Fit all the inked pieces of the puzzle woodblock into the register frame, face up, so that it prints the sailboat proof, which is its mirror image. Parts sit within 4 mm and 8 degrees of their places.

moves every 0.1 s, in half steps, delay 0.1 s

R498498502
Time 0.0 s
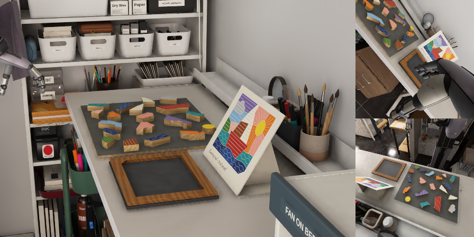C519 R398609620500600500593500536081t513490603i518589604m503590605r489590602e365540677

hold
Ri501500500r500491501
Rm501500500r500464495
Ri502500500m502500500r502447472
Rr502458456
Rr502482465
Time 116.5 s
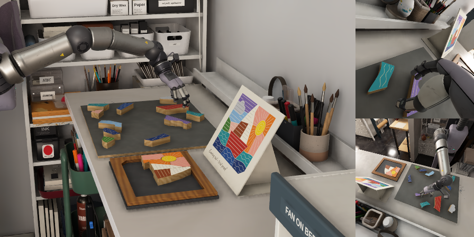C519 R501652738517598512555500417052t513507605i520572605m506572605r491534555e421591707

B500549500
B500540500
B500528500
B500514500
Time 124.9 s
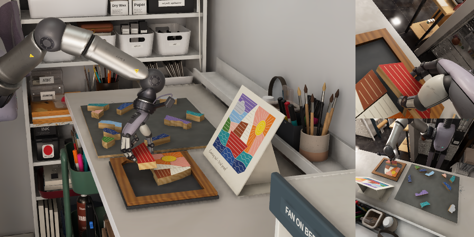C519 R477653615527596495415522452039t512512605i520564605m505563605r491537547e417573632

B500491500
Rt502512498m500494498
hold
hold
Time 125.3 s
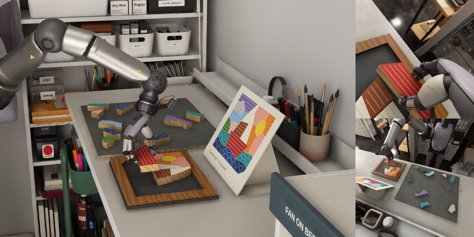C519 R478652613528596494415522452039t512512605i520564605m505563605r491537547e419573627

hold
hold
hold
hold
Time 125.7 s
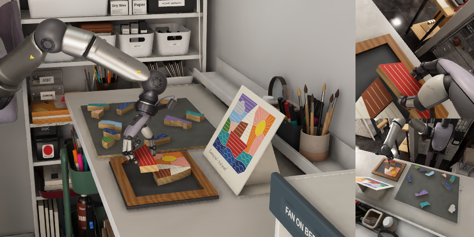C519 R478652612527596494415522452039t513512604i520564605m505563605r491537547e419573627

R497508496500504500500e507504507
R496518488500506500500e512506512
R496520488e512506516
R497514494500504500500e510502517
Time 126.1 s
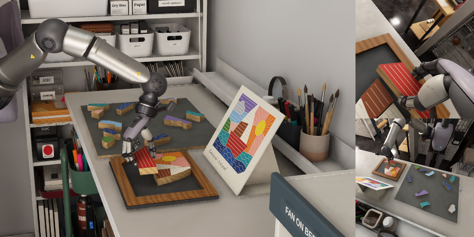C519 R478654611527596494414521454039t513512604i520564605m505563605r491537547e420573628

R498512498e508502517
R498512500e510502517
R498514500e510504515
R498514500e510504515
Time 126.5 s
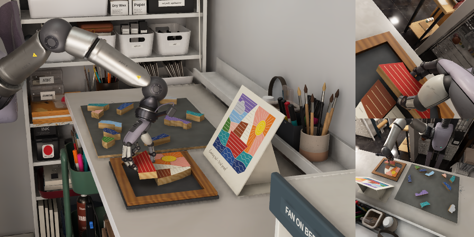C519 R478657611527596494413521455039t513512604i520564605m505563605r491537547e421574631

R498516502e510506515
R498516502e510506517
R498516502e510506517
R498514502e508506517
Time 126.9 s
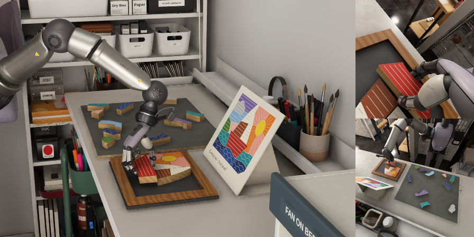C519 R478660610527596494413521455039t513512604i520564605m505563605r491537547e423575633

R499510506e508504517
R501504510e509504519
R504502512
hold
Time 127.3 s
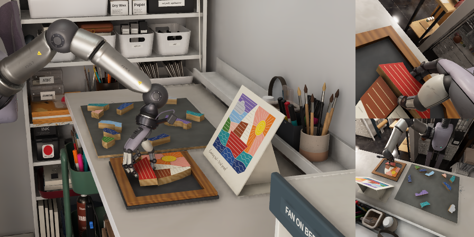C519 R478662611527596494413521455039t513512604i520564605m505563605r491537547e424575636

hold
R499498504
hold
hold
hold
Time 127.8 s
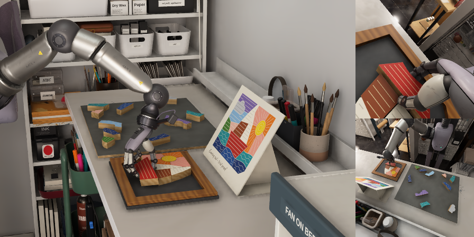C519 R479662612527596494413521455039t513512604i520564605m505563605r491537547e425576637

Rt501509499i499496500m500496499
R498498500t500503500i500499500m500499500
Rt500499500i500501500m500501500
Rt500498500i500502500m500502500
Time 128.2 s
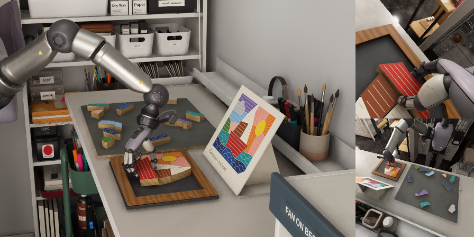C519 R479662612527596494413521455040t513512605i520565605m505564605r491537547e425576637

Rt500497500i500503500m500503500
Rt500496500i500504500m500504500
Rt500497500m500505500r500499504
Rt500499500i500502500r500497505
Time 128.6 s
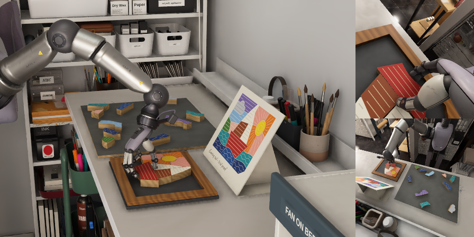C519 R479662612527596494413521455048t513508605i520569605m506568605r491537547e425576637

R498498502r500498506
R501496504r500499504
R505496505r500500503
R507496507r500500502
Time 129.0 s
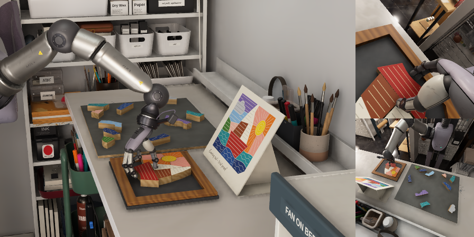C519 R479662612527596494413521455050t513508605i520570605m506571605r491534554e425576637

R507496507
hold
hold
R498496500
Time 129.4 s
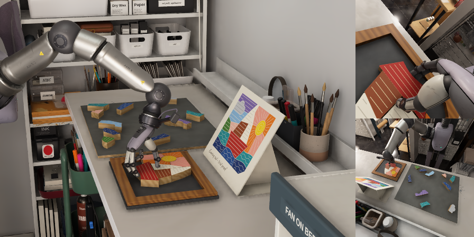C519 R480662613527596494413521455050t513508605i520571605m506571605r491534555e425576638

R496494501
R496494499
R496494501
hold
hold
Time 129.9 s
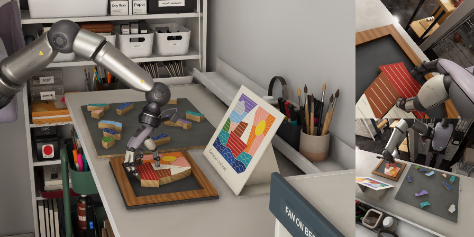C519 R480661613527596494413521455050t513508605i520571605m506571605r491534555e425576638

hold
R498482500t500504500i500497500m500497500
R498468502t500505500i500498500m500498500
R495454507500496500500t500503500i500498500m500497500
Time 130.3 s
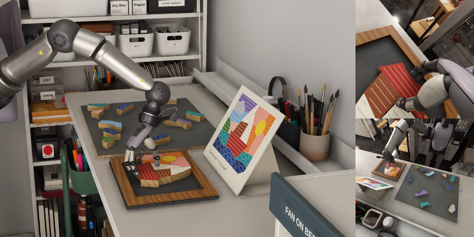C519 R480660613527596494413521455047t513509605i520569605m506569605r491534555e425576638

R490452518498490502500t500503500i500498500
R480458543495478505500t500499500i500499500m500499500
R470466573489462508500t500499500e468454545
R455478611485442510500t500499500e459446566
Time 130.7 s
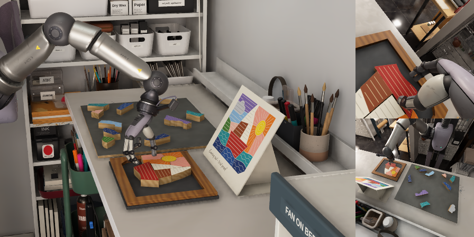C519 R478653616526596494417520448043t513512605i520567605m506567605r491534555e422571640

R443486641483426510500e451446584
R436494659482416513500e445450595
R433496665482412515500e441458597
R431498665484410514500e440466591
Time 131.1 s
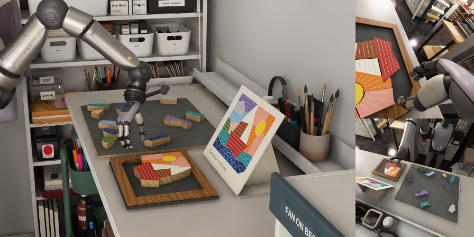C519 R470651639523597495443509418044t513511605i520567605m506567605r491534555e414562652

R431500665484410514500e438474586
R431500665486408514500e438480578
R431500667486408514500e439486571
R431500667488408514500e444490561
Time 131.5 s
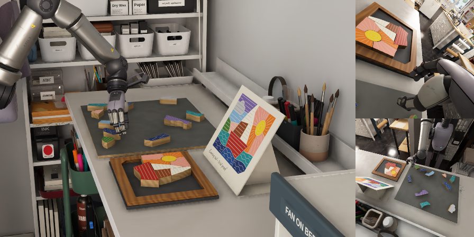C519 R459651666517598496491498400044t513511605i520567605m506567605r491534555e405558667

R431500667490408514500e452494549
R431500667492408513500e476498530
R431500667492408513500e500504512
R431500667494408513500e517512508
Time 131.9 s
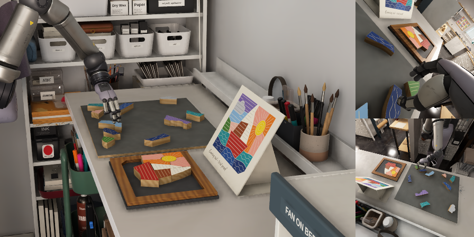C519 R448651693511599497542492410044t513511605i520567605m506567605r491534555e397556676

R433498669496408513500e526518512
R433498669498408512500e522522523
R435498667500410512500e530530526
R440500656502416512500e529532530
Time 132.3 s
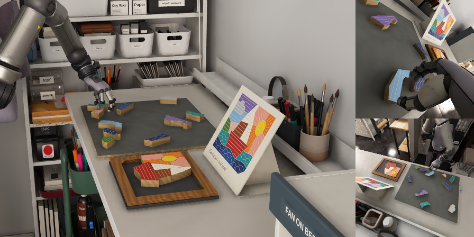C519 R437651720506600498582494443044t513511605i520567605m506567605r491534555e399559679

R447504637503424510500e523532531
R461508607503442508500e512526531
R472510575503458506500e508520525
R484508543e504512516
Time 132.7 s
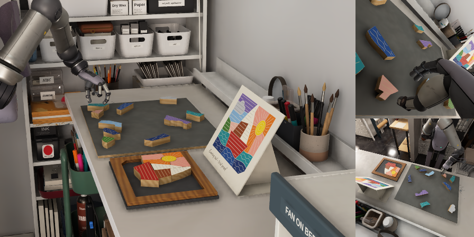C519 R429652741501600499598499480044t513511605i520567605m506567605r491534555e403564684

hold
R497502508502496500500
hold
hold
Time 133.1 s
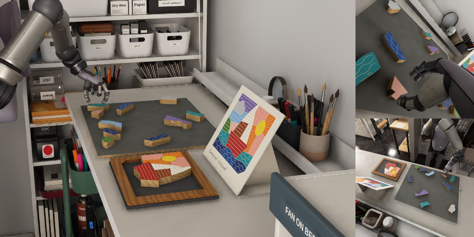C519 R427653745500600500599500487044t513511605i520567605m506567605r491534555e403565686

hold
hold
hold
R502500498
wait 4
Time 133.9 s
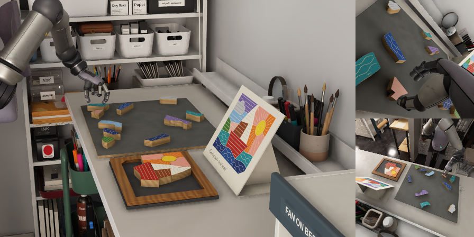C519 R427653745500600500599500487044t513511605i520567605m506567605r491534555e403565686

R498516500e515512504
R498532500e525524508
R498542500e528530512
R498542500e528532512
R498536500e525530508
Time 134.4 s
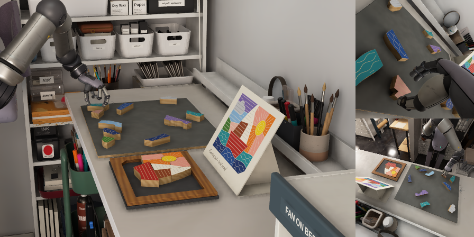C519 R427657745500600500599500487044t513511605i520567605m506567605r491534555e406568687

R498530500e523526507
R498522500e517518506
R500516500
hold
